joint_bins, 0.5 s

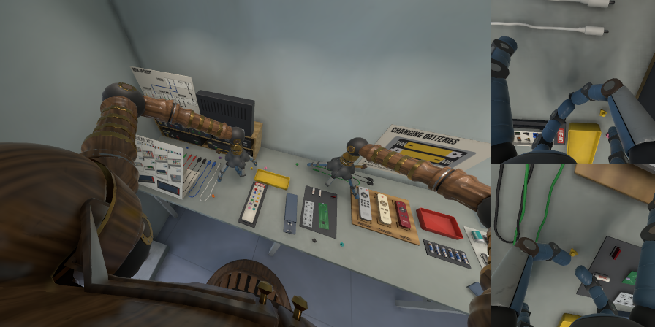R joints 41 79 -110 83 81 -69 -109, 740 -256 39, 0 1 -100, -90 44 0, 17, tips 0 -19 163, 144 0 159, 0 18 163, -146 0 158. L joints 46 90 -124 105 81 -57 -70, 622 261 41, 0 0 -100, 66 75 0, 0, tips 0 10 164, 121 0 174, 0 -10 164, -121 0 175. Torso joints 398. Base. Head 20 52. Camera 109 26 836, 58 21 -79, 34 -94 0

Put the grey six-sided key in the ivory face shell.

128 127 127 127 127 129 128 22 128 128 128 128 128 128 128 128 128 128 128 128 113 130 129 142 122 125 115 0 128 128 128 128 128 128 128 128 128 128 128 128 131 128 128 128 128 128
